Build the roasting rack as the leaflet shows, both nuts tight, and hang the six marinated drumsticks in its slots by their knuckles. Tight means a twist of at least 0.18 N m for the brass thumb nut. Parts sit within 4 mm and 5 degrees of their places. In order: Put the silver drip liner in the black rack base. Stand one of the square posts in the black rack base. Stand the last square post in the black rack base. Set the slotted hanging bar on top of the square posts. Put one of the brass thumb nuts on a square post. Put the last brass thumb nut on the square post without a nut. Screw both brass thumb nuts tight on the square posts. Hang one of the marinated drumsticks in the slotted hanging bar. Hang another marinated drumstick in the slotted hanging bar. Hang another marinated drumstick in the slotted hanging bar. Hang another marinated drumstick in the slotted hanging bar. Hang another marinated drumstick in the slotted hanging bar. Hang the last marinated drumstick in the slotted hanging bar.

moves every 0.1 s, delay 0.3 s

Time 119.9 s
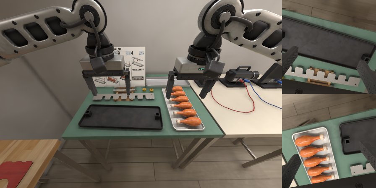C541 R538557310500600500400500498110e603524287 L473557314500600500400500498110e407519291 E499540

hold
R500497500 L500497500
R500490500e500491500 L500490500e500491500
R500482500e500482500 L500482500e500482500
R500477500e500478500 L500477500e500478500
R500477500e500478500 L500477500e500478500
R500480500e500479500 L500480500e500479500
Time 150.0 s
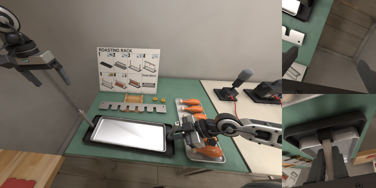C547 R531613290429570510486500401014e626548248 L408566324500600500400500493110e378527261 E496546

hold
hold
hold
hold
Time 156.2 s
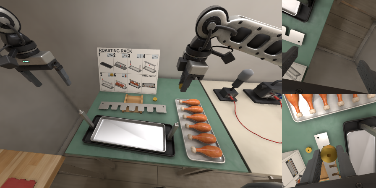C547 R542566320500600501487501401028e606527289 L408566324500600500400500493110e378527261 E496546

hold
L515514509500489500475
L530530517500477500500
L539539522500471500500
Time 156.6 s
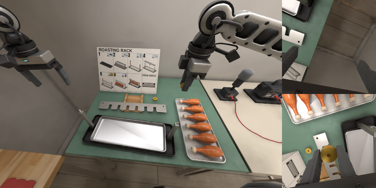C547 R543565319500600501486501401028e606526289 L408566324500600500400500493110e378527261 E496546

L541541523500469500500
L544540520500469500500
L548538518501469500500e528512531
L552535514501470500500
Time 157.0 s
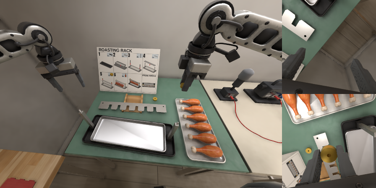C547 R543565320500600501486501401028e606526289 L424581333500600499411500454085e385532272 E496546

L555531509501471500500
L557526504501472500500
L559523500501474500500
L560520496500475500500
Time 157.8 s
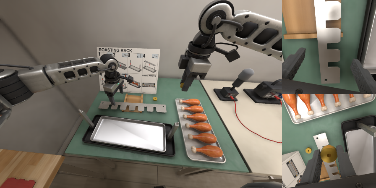C547 R543565320500600501486501401028e606526289 L476607338500600499480499402085e416543294 E496546

L509502499
hold
hold
L499511500
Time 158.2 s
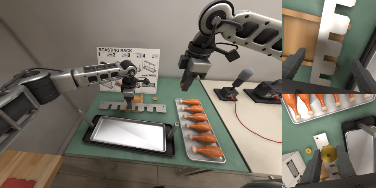C547 R543565320500600501486501401028e606526289 L486610337500600500493500400085e426546297 E496546

L499523499
L500524499
L500519500
L500518500
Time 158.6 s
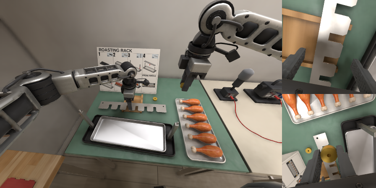C547 R543565320500600501486501401028e606526289 L486615337500600500493500400085e427549297 E496546

L500516500
L500510500
hold
hold
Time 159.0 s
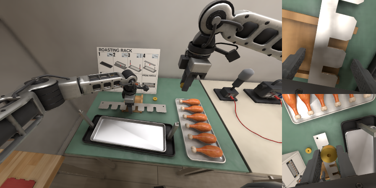C547 R543565319500600501486501401028e606526289 L486623337500600500493500400085e428553296 E496546

L500499500500499500460
L500499500500499500460
L500500500500500500460
L500500500500500500460
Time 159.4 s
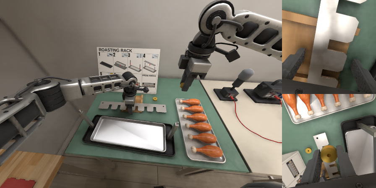C547 R543565320500600501486501401028e606526289 L486624337500600500493500400085e428553296 E496546

L500500500500500500490
L500500500500500500490
L500500500500500500490
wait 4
L500483500
L500464499
L502449497
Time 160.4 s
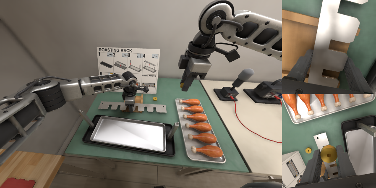C547 R543565320500600501486501401028e606526289 L486623337500600500493500400058e428553296 E496546

L503442494
L504438492
L504437491
L504441491
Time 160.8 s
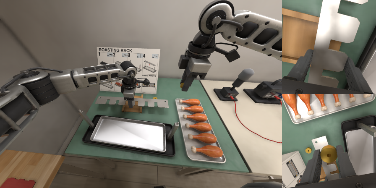C547 R543565320500600501486501401028e606526289 L486604335500600500493500400058e425543298 E496546

L503449493
L502470496
hold
L500500500
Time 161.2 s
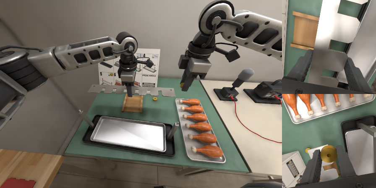C547 R543565320500600501486501401028e606526289 L488578332500600500493500400058e424531298 E496546

L500500500
hold
hold
hold
L500499499
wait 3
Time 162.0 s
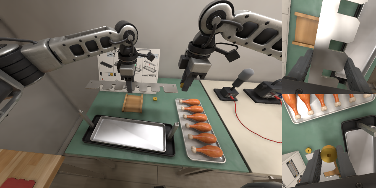C547 R543565319500600501486501401028e606526289 L488576331500600500493500400058e424530298 E496546

B499500495
B499500481
B500500463
R502500500 L502500500 B501500449
R502500500 L502500500 B500500443
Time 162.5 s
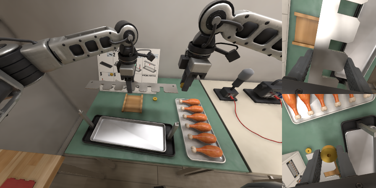C547 R543565319500600501486501401028e607526287 L488576331500600500493500400058e426530299 E496546

B500500444
B500500454
B500500470
B500500488
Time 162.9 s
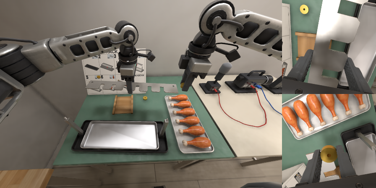C547 R543565319500600501486501401028e608526286 L488576331500600500493500400058e426530300 E496546

R498500500499500499500 L498499500501500499500
hold
hold
hold
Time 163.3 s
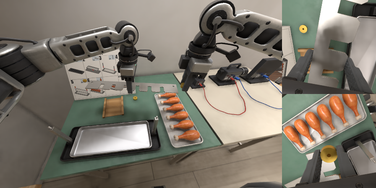C547 R543565319500600500486500401028e606526289 L488576331500600500493500400058e424530298 E496546

hold
hold
R499500499500496500500 L498499497
R497500497500478500500 L491500481500498500500
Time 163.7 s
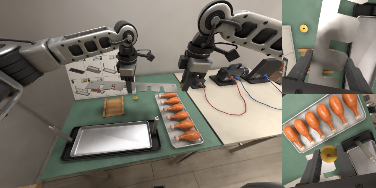C547 R543565319501600500486500401028e606526289 L488576331500600501493501400058e424530298 E496546

R494501494500459500500 L483500464500496500500
R491501493500451500500 L479500456500495500500
R491501493500450500500 L478501454499495500500
R493501493500449500500 L478501454499495500500
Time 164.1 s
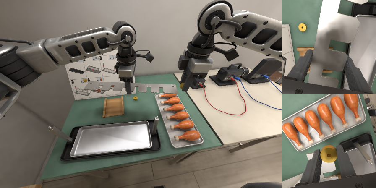C547 R542565319500600500510500400028e605527289 L485576325500600501496501400058e417531296 E496546

R493501493500449501500 L478500454499495500500
R492501493499449501500 L478500454499495501500
R492502493500449500500e495501504 L479502456499495501500
R492501493500449500500e498494502 L483507465499496500500
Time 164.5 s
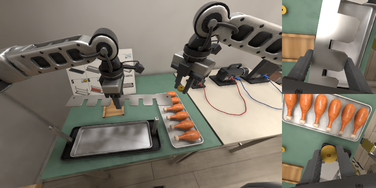C547 R538566315500600500576500435028e603529291 L476577305501600501503501400058e404532289 E496546

R492501493500449500500e497491502 L489510476
R492501493500449500500e496496503 L495507488
R493501493500449501500e496502503
R493502493500449501500e494505504
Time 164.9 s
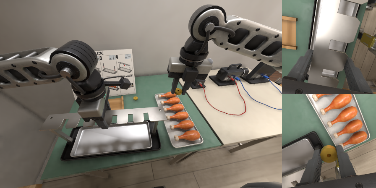C547 R535567313500600500600500508028e602527293 L468579289500600500510500400058e396534283 E496546

R492501493500449500500e493502505 L500499500500499500500
R492501493500449500500
R492501493500449500500 L499499500500500500500
R493502493500449500500e495495503
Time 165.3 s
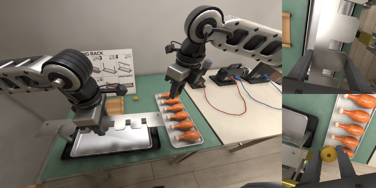C547 R531567309500600500565500576028e599528294 L467580287500600500510500401058e395534283 E496546

R493501493500449500500e497492502
R492501493499449500500e495499504
R492501493499449500500e493503505
R492501493500449501500
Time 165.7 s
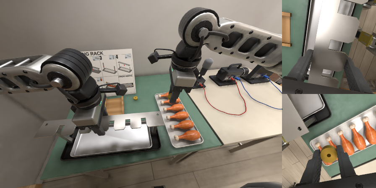C547 R528568306501600500493500600028e597527296 L467580287500600500510500401058e395534282 E496546

R492501493500449501500
R493501493500449500500e493498504
R492502493500449500500e493490503
R492501493500449500500
